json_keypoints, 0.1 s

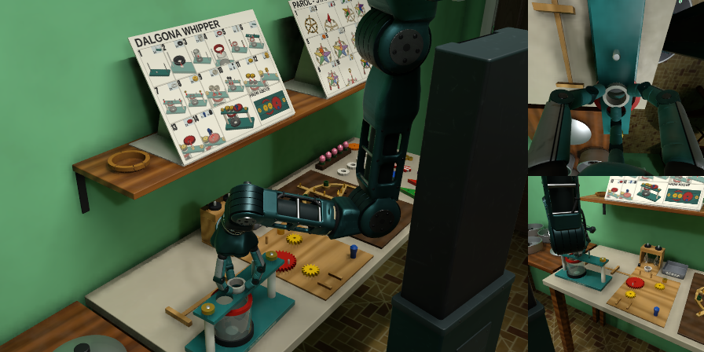R 263 218 942, 0 0 -100, -97 26 0, 35, tips 0 -27 152, 23 14 152, -20 12 152. Base. Camera -525 797 1698, 68 -57 -45, -64 -77 0
{"arm": {"points": [262.9, 217.9, 1062.1, 289.2, 210.5, 942.0, 235.9, 224.8, 942.1], "thumb": [0.0, -26.9, 151.7], "index": [23.5, 13.6, 151.6], "middle": [-20.4, 11.8, 152.0]}, "base": [0.0, 0.0, 0.000]}

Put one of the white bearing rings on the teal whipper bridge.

{"arm": {"points": [262.9, 217.9, 1060.0, 280.5, 212.9, 940.0, 244.6, 222.5, 940.1], "thumb": [0.0, -18.7, 148.7], "index": [13.6, 4.6, 146.8], "middle": [-9.9, 5.8, 147.4]}}
